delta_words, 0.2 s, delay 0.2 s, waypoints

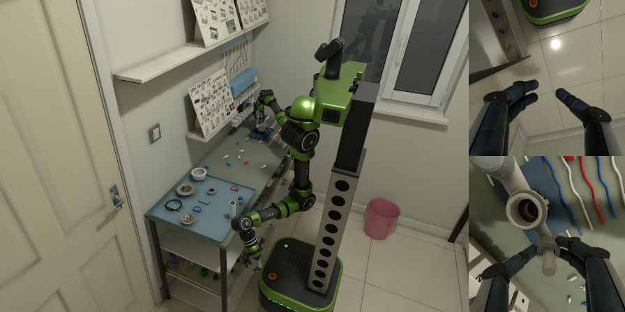R 177 1057 2043, 0 100 -1, 62 0 -78, 26, tips 0 -21 144, 12 21 146, -12 23 147. L 81 1216 896, 0 100 0, 68 0 -73, 26, tips 0 22 146, 12 -21 146, -12 -21 146. Base. Camera 1980, 0 56 83, 100 0 0

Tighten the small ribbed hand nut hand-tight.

R up 1 ccw 2 open 1t500498500i500502500m500502500 L down 1 near 1 tipaway 0 close 1i500500500m500500500 B500500500
